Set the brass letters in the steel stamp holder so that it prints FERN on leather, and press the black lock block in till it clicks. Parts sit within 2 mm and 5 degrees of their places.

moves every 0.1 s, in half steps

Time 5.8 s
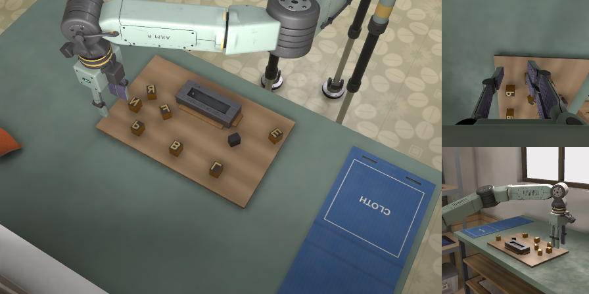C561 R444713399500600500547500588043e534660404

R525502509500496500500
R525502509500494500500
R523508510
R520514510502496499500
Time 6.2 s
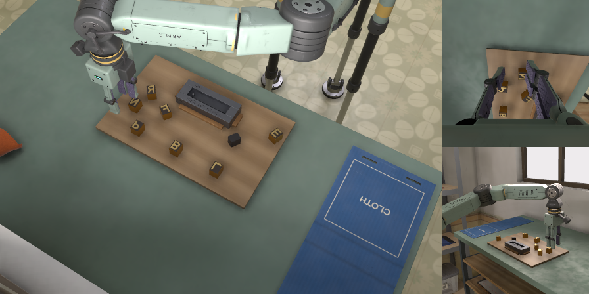C561 R449714401500600499544501590041e539659401

R512520506
R506522501
R502522499
R500528497
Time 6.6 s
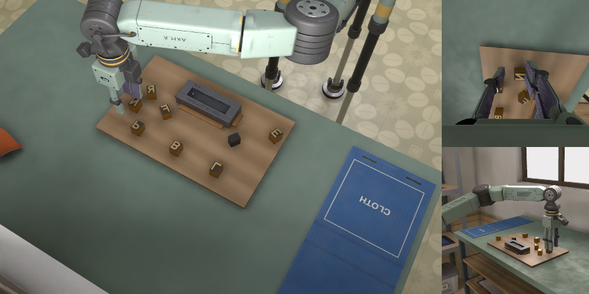C561 R451716402500600500543500590041e541660400

R499528496
hold
R497524490
hold
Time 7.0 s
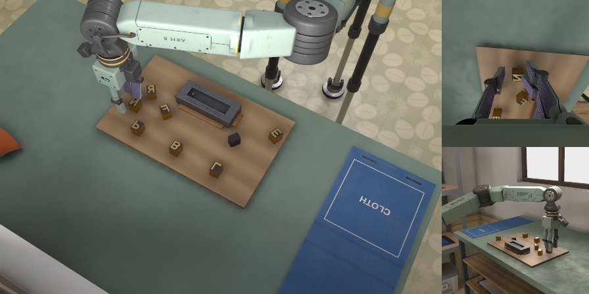C561 R451717403501600501543498590040e540661400

hold
R497516490
R498508491497502502500
R497500492
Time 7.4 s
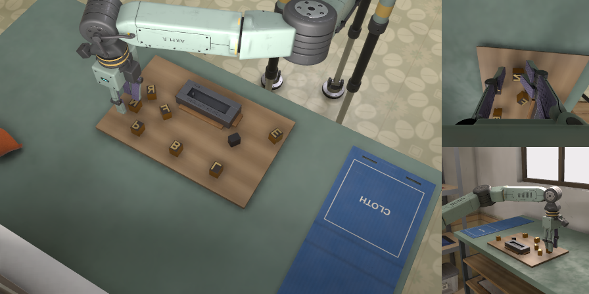C561 R451717403501600501544498590039e540661400

R499492496
R506488501
R512486506498502501500
R517488505
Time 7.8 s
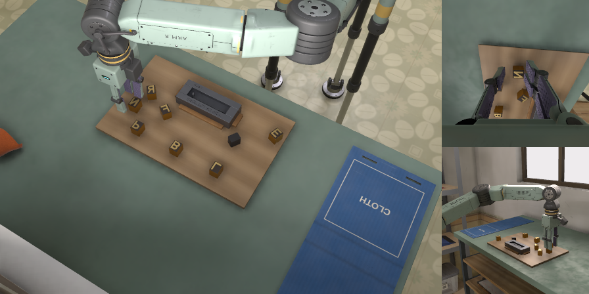C561 R452715403500600500544500590040e542659400

R518494504500502500500
R512498503
hold
hold
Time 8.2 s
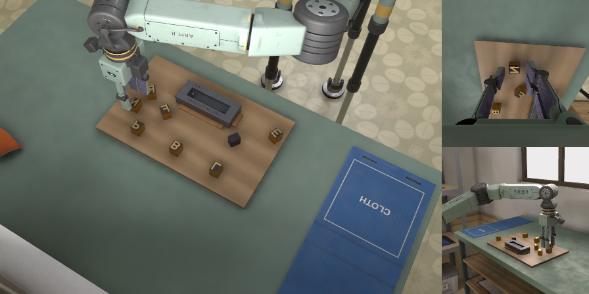C561 R455714403500600500545500589041e545658399

hold
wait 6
R499500498500500500491
R499504496500502500500
R499508496
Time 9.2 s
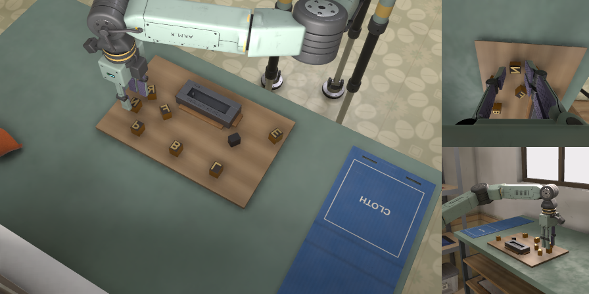C561 R454715403500600500546500589033e544658399

R500510497
R500510500
R501510502
R500512500
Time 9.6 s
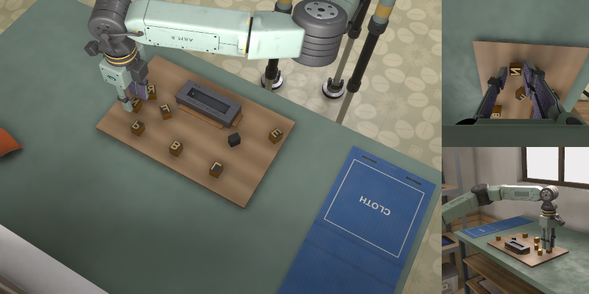C561 R454717403500600500546500589032e544659399

R502512499
R502512499
R500512500
R500510500
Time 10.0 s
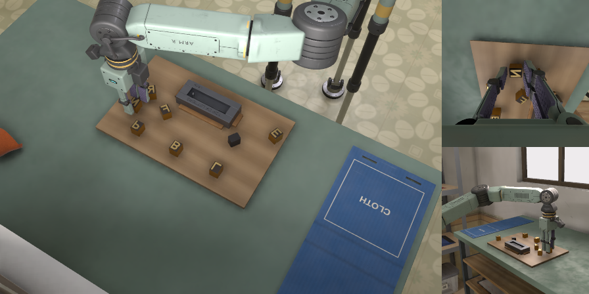C561 R455719403500600500546500589032e545660398

R500508500
R500506500
hold
hold
R500500500
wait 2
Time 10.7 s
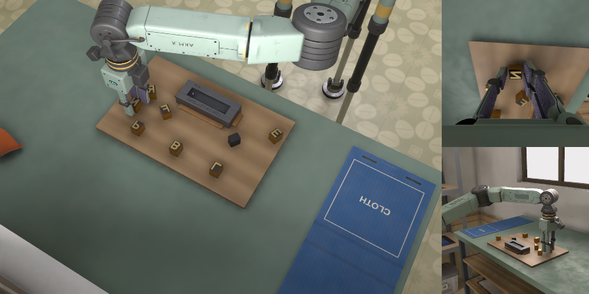C561 R455720403500600500546500589032e545661398

R500500500500500500487
hold
hold
hold
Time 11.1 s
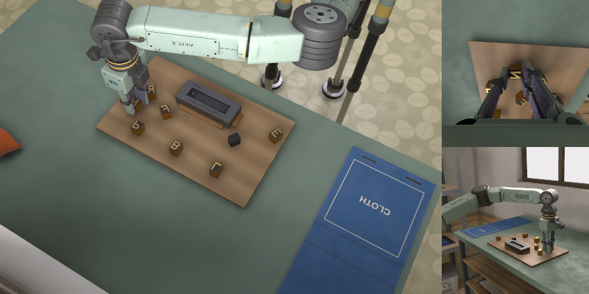C561 R455720403500600500546500589024e545661398

hold
hold
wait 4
R500494500
R502488499
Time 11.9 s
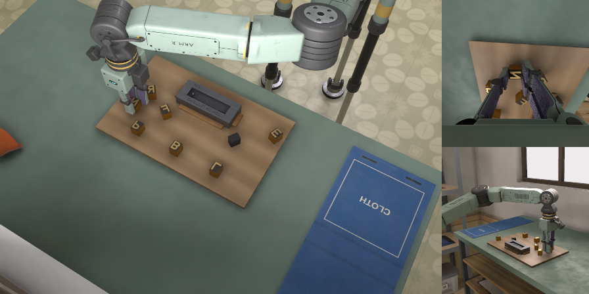C561 R455720403500600500546500589023e545661398

R502480499
R500478500
R498474501
R498472501500498500500
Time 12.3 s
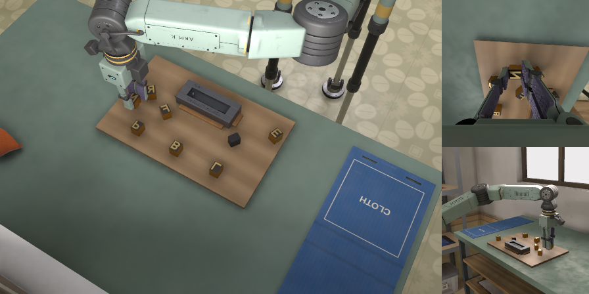C561 R455715403500600500546500589023e545659399

R500474500500484500500
R500480500500470500500
R500484500500464500500
R503484500500462500500
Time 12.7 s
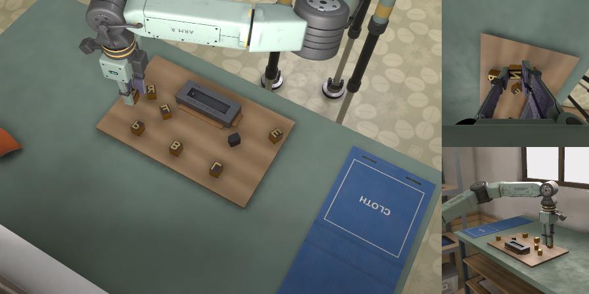C561 R455711403500600500527500596023e545656400

R507484499500460500500
R513486500500462500500
R517492499500462500500
R520496500500462500500
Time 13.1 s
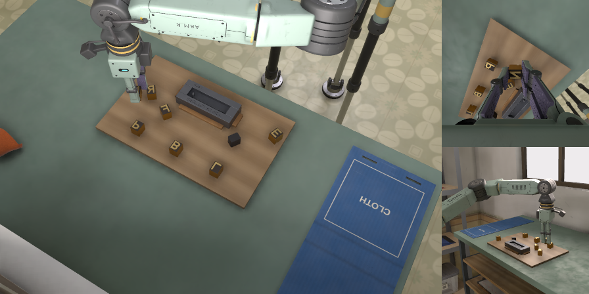C561 R457708403500600500498500600023e547653400

R523498497500462500500
R526498497500462500500e523510487
R526500497500462500500e524514486
R524502499502462499500
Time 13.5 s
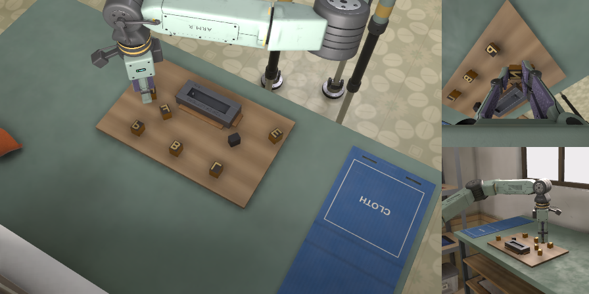C561 R463708402500600500471500596023e552654398

R524500499500462500500
R526498497500460500500
R529498498500462500500e528496493
R532500498502462499500e529514488
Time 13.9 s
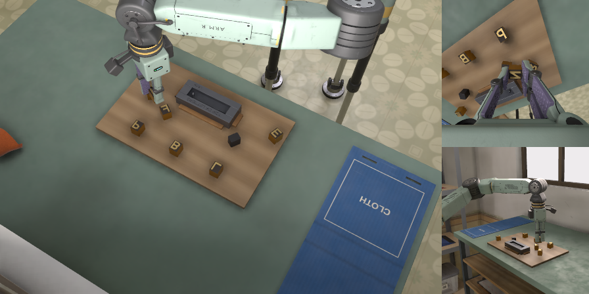C561 R468708402500600500446500584023e558652397

R532500498502462499500e529514488
R532500498500460500500e529502492
R530500496499462498500e529490498
R529500498500462500500
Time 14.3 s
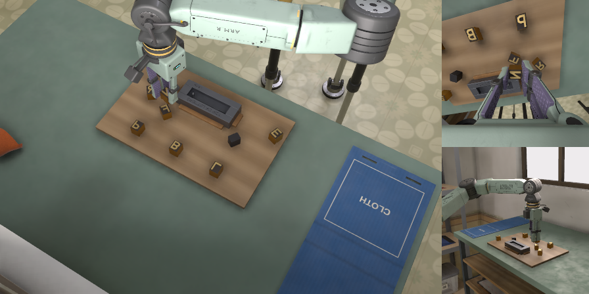C561 R475708401500600500424500565023e564653395

R530500496502462499500e529496498
R530498496502462499500e527514492
R532500498500462500500e528516491
R532500498500462500500
